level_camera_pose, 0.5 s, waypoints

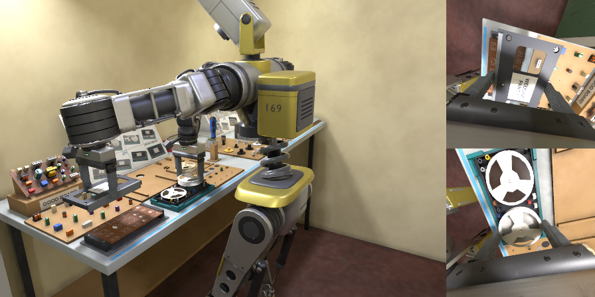R -127 440 1103, 0 100 0, -84 0 54, 85. L -347 372 847, 0 100 0, -84 0 54, 101. Base. Camera 1304, -1 30 95, 100 2 0
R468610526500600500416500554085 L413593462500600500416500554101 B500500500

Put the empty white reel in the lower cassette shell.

R468615526500600500416500554079 L413593462500600500416500554095
